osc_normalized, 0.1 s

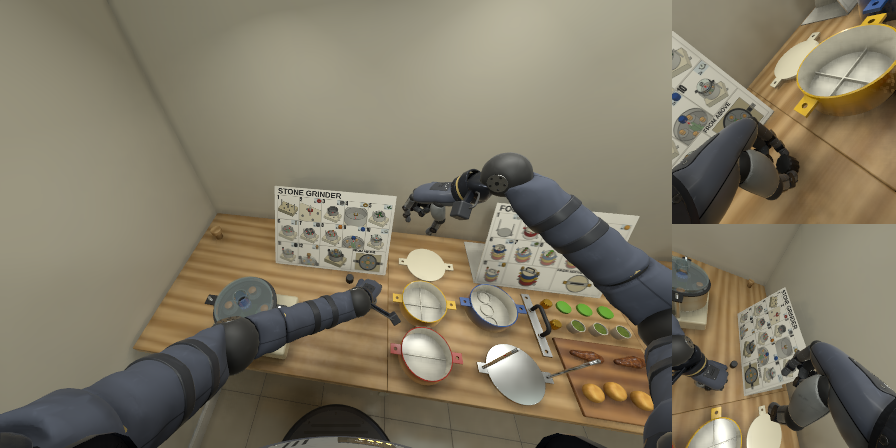R 531 -200 377, 0 0 -100, 70 71 0, 27, tips 14 18 124, 15 75 126, 6 44 74, -10 40 66, -22 39 60. L 487 -116 22, 0 0 -100, -88 48 0, 11, tips 15 -28 124, 16 -64 125, 7 -44 65, -10 -41 58, -21 -40 53. Base. Head 0 49. Camera 128 0 834, 66 0 -75, 0 -100 0

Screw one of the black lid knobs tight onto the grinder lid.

[0.000, 0.000, 0.000, 0.000, 0.000, 0.000, 0.44, 0.000, 0.000, 0.000, 0.000, 0.000, 0.000, 0.000, 0.000, 0.000, 0.000, 0.000, 0.000, 0.000, 0.000, 0.000, 0.002, 0.003, 0.014, 0.000, 0.000, 0.000, 1.00, 0.000, 0.000, 0.000, 0.000, 0.000, 0.000, 0.000, 0.000, 0.000, 0.000, 0.000, 0.000, -0.002, -0.006, -0.010, 0.000, 0.000, 0.000, 0.000, 0.000]
